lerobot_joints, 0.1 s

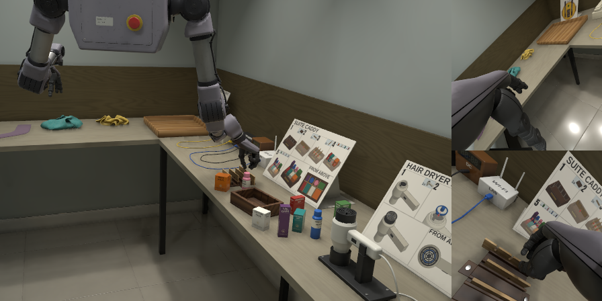R joints 0 12 65 -28 -56 86, 397 -470 71, 0 0 -100, 33 -94 0, 11, tips 15 34 124, 22 60 125, 5 60 125, -11 40 66, -27 37 59. L joints 23 23 87 24 -73 -1, 593 425 327, 0 0 -100, -100 0 0, 96, tips 15 12 123, 26 -105 124, 5 -106 125, -16 -106 122, -40 -102 103. Torso joints 678. Base. Camera -1449 -273 668, 96 -5 -28, -4 -100 5
{"right_j1.pos": -0.2, "right_j2.pos": 12.1, "right_j3.pos": 65.1, "right_j4.pos": -27.8, "right_j5.pos": -56.0, "right_j6.pos": 85.8, "right_grip.pos": 12, "right_thumb_x.pos": 15.2, "right_thumb_y.pos": 33.7, "right_thumb_z.pos": 123.7, "right_index_x.pos": 21.6, "right_index_y.pos": 60.0, "right_index_z.pos": 125.2, "right_middle_x.pos": 5.0, "right_middle_y.pos": 60.0, "right_middle_z.pos": 124.7, "right_ring_x.pos": -11.3, "right_ring_y.pos": 40.3, "right_ring_z.pos": 65.9, "right_little_x.pos": -27.0, "right_little_y.pos": 37.3, "right_little_z.pos": 59.1, "left_j1.pos": 22.7, "left_j2.pos": 23.4, "left_j3.pos": 87.5, "left_j4.pos": 23.6, "left_j5.pos": -73.4, "left_j6.pos": -1.0, "left_grip.pos": 100, "left_thumb_x.pos": 15.0, "left_thumb_y.pos": 12.0, "left_thumb_z.pos": 123.1, "left_index_x.pos": 25.9, "left_index_y.pos": -105.4, "left_index_z.pos": 124.4, "left_middle_x.pos": 5.0, "left_middle_y.pos": -106.2, "left_middle_z.pos": 125.3, "left_ring_x.pos": -16.1, "left_ring_y.pos": -106.3, "left_ring_z.pos": 121.7, "left_little_x.pos": -39.7, "left_little_y.pos": -102.0, "left_little_z.pos": 103.2, "t1.pos": 677.8, "forward.pos": 0.0, "left.pos": 0.0, "turn_left.pos": 0.0}

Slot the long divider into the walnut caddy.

{"right_j1.pos": -0.2, "right_j2.pos": 12.1, "right_j3.pos": 65.2, "right_j4.pos": -27.9, "right_j5.pos": -56.0, "right_j6.pos": 85.9, "right_grip.pos": 3, "right_thumb_x.pos": 15.7, "right_thumb_y.pos": 36.9, "right_thumb_z.pos": 123.1, "right_index_x.pos": 21.6, "right_index_y.pos": 58.3, "right_index_z.pos": 124.6, "right_middle_x.pos": 5.0, "right_middle_y.pos": 58.1, "right_middle_z.pos": 123.8, "right_ring_x.pos": -11.3, "right_ring_y.pos": 40.4, "right_ring_z.pos": 65.0, "right_little_x.pos": -27.0, "right_little_y.pos": 37.8, "right_little_z.pos": 58.1, "left_j1.pos": 22.8, "left_j2.pos": 23.4, "left_j3.pos": 87.5, "left_j4.pos": 23.7, "left_j5.pos": -73.4, "left_j6.pos": -1.0, "left_grip.pos": 100, "left_thumb_x.pos": 15.0, "left_thumb_y.pos": 12.0, "left_thumb_z.pos": 123.1, "left_index_x.pos": 25.9, "left_index_y.pos": -105.4, "left_index_z.pos": 124.4, "left_middle_x.pos": 5.0, "left_middle_y.pos": -106.2, "left_middle_z.pos": 125.3, "left_ring_x.pos": -16.1, "left_ring_y.pos": -106.3, "left_ring_z.pos": 121.7, "left_little_x.pos": -39.7, "left_little_y.pos": -102.0, "left_little_z.pos": 103.2, "t1.pos": 677.8, "forward.pos": -0.1, "left.pos": 0.0, "turn_left.pos": 0.0}
